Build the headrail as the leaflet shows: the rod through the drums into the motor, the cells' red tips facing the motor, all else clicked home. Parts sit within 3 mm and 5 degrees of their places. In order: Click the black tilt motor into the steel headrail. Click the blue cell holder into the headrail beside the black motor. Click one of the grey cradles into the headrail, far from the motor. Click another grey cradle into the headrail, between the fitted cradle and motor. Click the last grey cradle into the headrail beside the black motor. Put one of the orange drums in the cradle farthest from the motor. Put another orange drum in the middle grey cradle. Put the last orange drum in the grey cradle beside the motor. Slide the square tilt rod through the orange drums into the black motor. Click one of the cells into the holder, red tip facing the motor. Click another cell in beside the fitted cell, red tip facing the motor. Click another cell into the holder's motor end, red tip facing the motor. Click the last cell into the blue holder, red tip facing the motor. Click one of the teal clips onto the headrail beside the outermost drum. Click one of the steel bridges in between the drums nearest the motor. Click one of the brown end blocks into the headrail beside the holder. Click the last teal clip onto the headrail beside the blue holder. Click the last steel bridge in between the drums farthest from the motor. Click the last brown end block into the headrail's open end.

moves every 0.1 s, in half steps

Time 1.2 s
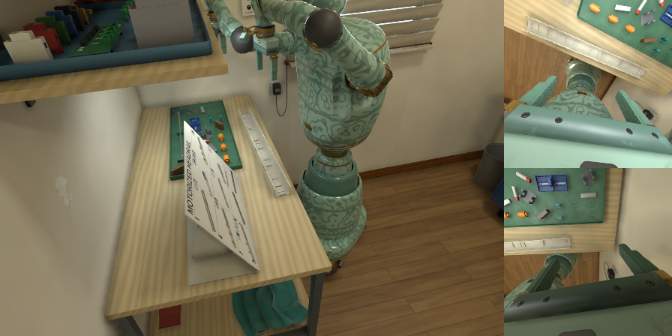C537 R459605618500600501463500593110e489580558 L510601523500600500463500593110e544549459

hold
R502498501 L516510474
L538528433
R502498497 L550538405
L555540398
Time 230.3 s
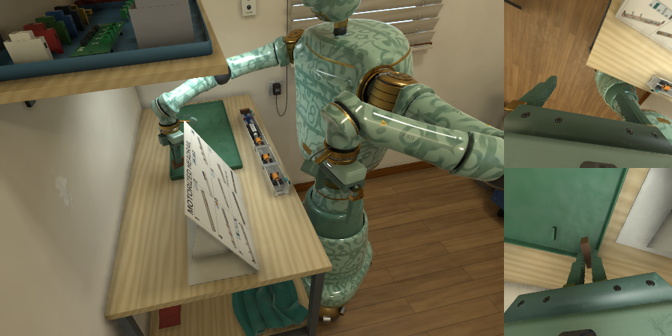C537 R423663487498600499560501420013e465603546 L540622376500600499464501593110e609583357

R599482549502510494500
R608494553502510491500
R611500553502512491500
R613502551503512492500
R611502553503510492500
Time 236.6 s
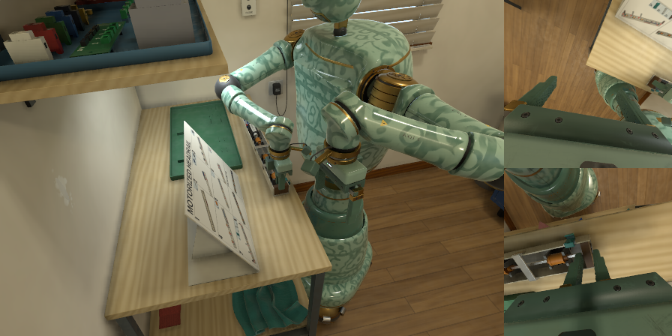C537 R513673450500600501519501402020e475606509 L540622376500600499464501593110e609584357

hold
hold
R499470502
R499436502500500500540
R500406503
R500396503
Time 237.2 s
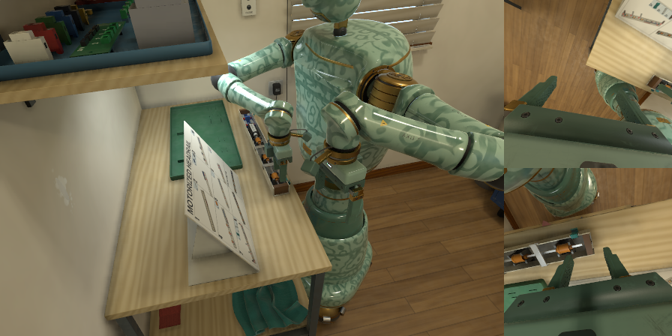C537 R513657450500600500519500402060e473597508 L540622376500600499464501593110e609584357

R500430503
R502474501
hold
hold
hold
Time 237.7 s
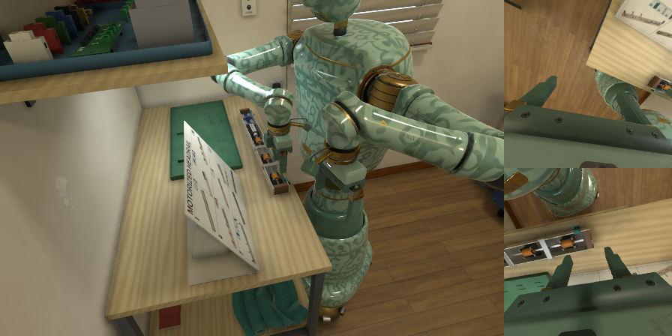C537 R513651450500600501519500402060e472589508 L540622376500600499464501593110e609584357

hold
hold
hold
hold
hold
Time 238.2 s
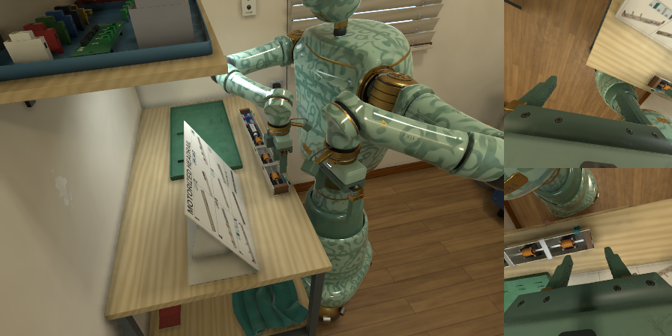C537 R513651450500600501519501402060e472589508 L540622376500600499464501593110e609584357

done
